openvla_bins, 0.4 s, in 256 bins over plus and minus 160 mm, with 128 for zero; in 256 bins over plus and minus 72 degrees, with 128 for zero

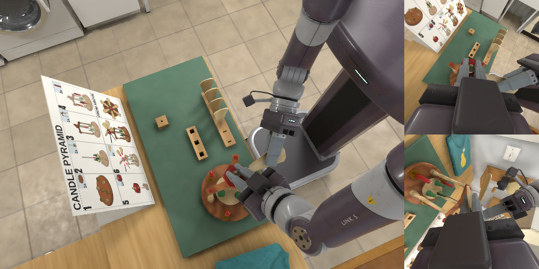R 166 64 683, -21 97 14, 25 19 -95, 7. L 79 91 640, -49 -31 81, 74 -64 21, 16. Camera 932, -4 -35 -94

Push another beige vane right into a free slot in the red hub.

122 131 127 128 128 128 0 128 128 128 128 128 128 1
